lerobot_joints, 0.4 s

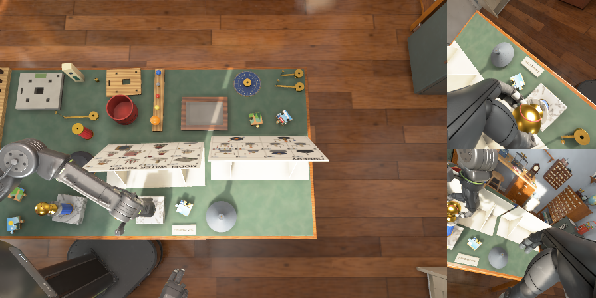R joints 107 93 -81 129 95 -75 17, 399 -325 1197, 0 0 -100, 93 36 0, 72, tips 13 -4 105, 20 81 106, 6 82 105, -8 34 55, -18 33 50. L joints 102 3 -111 86 101 -67 29, 440 -67 1019, -34 41 -84, -54 65 54, 41, tips 12 -10 104, 20 -63 105, 4 -64 105, -8 -34 48, -18 -35 43. Torso joints 797. Base. Camera 651 -281 2115, 14 14 -98, 70 -71 0
{"right_j1.pos": 107.2, "right_j2.pos": 92.6, "right_j3.pos": -81.4, "right_j4.pos": 128.6, "right_j5.pos": 94.9, "right_j6.pos": -74.8, "right_j7.pos": 17.3, "right_grip.pos": 90, "right_thumb_x.pos": 12.5, "right_thumb_y.pos": -3.5, "right_thumb_z.pos": 104.7, "right_index_x.pos": 20.4, "right_index_y.pos": 81.2, "right_index_z.pos": 105.6, "right_middle_x.pos": 5.6, "right_middle_y.pos": 81.7, "right_middle_z.pos": 105.1, "right_ring_x.pos": -8.1, "right_ring_y.pos": 34.3, "right_ring_z.pos": 55.1, "right_little_x.pos": -17.7, "right_little_y.pos": 32.7, "right_little_z.pos": 49.7, "left_j1.pos": 101.7, "left_j2.pos": 3.0, "left_j3.pos": -111.0, "left_j4.pos": 86.2, "left_j5.pos": 101.2, "left_j6.pos": -66.9, "left_j7.pos": 29.2, "left_grip.pos": 51, "left_thumb_x.pos": 11.6, "left_thumb_y.pos": -9.7, "left_thumb_z.pos": 104.5, "left_index_x.pos": 19.9, "left_index_y.pos": -62.9, "left_index_z.pos": 104.9, "left_middle_x.pos": 4.5, "left_middle_y.pos": -63.7, "left_middle_z.pos": 105.0, "left_ring_x.pos": -8.3, "left_ring_y.pos": -33.9, "left_ring_z.pos": 48.4, "left_little_x.pos": -18.4, "left_little_y.pos": -34.9, "left_little_z.pos": 43.3, "t1.pos": 796.6, "forward.pos": 0.0, "left.pos": 0.0, "turn_left.pos": 0.0}

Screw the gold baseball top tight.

{"right_j1.pos": 107.2, "right_j2.pos": 92.5, "right_j3.pos": -81.5, "right_j4.pos": 128.4, "right_j5.pos": 94.9, "right_j6.pos": -74.7, "right_j7.pos": 17.2, "right_grip.pos": 90, "right_thumb_x.pos": 12.4, "right_thumb_y.pos": -3.5, "right_thumb_z.pos": 104.7, "right_index_x.pos": 20.4, "right_index_y.pos": 81.2, "right_index_z.pos": 105.6, "right_middle_x.pos": 5.6, "right_middle_y.pos": 81.0, "right_middle_z.pos": 105.1, "right_ring_x.pos": -8.1, "right_ring_y.pos": 34.3, "right_ring_z.pos": 55.1, "right_little_x.pos": -17.5, "right_little_y.pos": 32.7, "right_little_z.pos": 49.8, "left_j1.pos": 98.7, "left_j2.pos": 2.5, "left_j3.pos": -107.5, "left_j4.pos": 85.6, "left_j5.pos": 100.5, "left_j6.pos": -68.9, "left_j7.pos": -2.4, "left_grip.pos": 32, "left_thumb_x.pos": 13.8, "left_thumb_y.pos": -41.5, "left_thumb_z.pos": 96.6, "left_index_x.pos": 18.9, "left_index_y.pos": -51.8, "left_index_z.pos": 102.9, "left_middle_x.pos": 5.0, "left_middle_y.pos": -51.9, "left_middle_z.pos": 101.6, "left_ring_x.pos": -8.3, "left_ring_y.pos": -35.3, "left_ring_z.pos": 46.7, "left_little_x.pos": -18.1, "left_little_y.pos": -34.8, "left_little_z.pos": 43.2, "t1.pos": 796.4, "forward.pos": 0.0, "left.pos": -0.1, "turn_left.pos": 0.0}
